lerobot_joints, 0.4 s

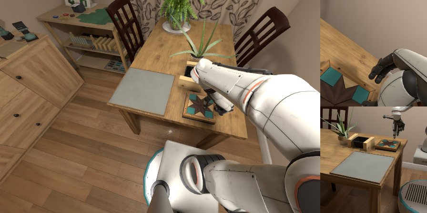R joints -17 -12 134 -63 87 97, 406 -35 118, 2 -1 -100, 2 -100 1, 57, tips 21 27 177, 34 106 178, 9 106 178, -14 59 85, -31 58 76. Torso joints 377. Base. Camera 6 175 668, 50 14 -85, 27 -96 0
{"j1.pos": -17.5, "j2.pos": -12.2, "j3.pos": 134.1, "j4.pos": -63.4, "j5.pos": 87.3, "j6.pos": 97.3, "grip.pos": 42, "thumb_x.pos": 21.1, "thumb_y.pos": 27.2, "thumb_z.pos": 177.0, "index_x.pos": 33.6, "index_y.pos": 105.8, "index_z.pos": 178.3, "middle_x.pos": 9.1, "middle_y.pos": 105.8, "middle_z.pos": 177.8, "ring_x.pos": -14.4, "ring_y.pos": 58.8, "ring_z.pos": 85.1, "little_x.pos": -31.4, "little_y.pos": 58.2, "little_z.pos": 76.3, "t1.pos": 376.8, "forward.pos": 0.0, "left.pos": 0.0, "turn_left.pos": 0.0}

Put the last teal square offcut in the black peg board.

{"j1.pos": -23.9, "j2.pos": -11.8, "j3.pos": 124.0, "j4.pos": -66.0, "j5.pos": 102.9, "j6.pos": 88.8, "grip.pos": 63, "thumb_x.pos": 21.1, "thumb_y.pos": 12.6, "thumb_z.pos": 177.0, "index_x.pos": 33.6, "index_y.pos": 120.6, "index_z.pos": 178.3, "middle_x.pos": 9.1, "middle_y.pos": 120.6, "middle_z.pos": 177.8, "ring_x.pos": -14.1, "ring_y.pos": 55.8, "ring_z.pos": 91.4, "little_x.pos": -30.2, "little_y.pos": 54.6, "little_z.pos": 82.3, "t1.pos": 376.7, "forward.pos": 0.1, "left.pos": 0.0, "turn_left.pos": 0.0}
